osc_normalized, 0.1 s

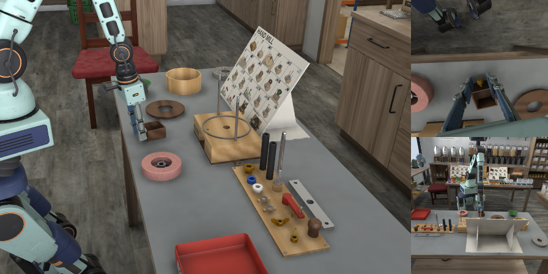R 400 -12 830, 14 -2 -99, 15 99 0, 38. Base. Camera -198 -1137 1521, 53 69 -49, 80 -60 2

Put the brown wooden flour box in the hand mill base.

[0.000, 0.000, 0.000, 0.000, 0.000, 0.000, 1.00, 0.000, 0.000, 0.000]
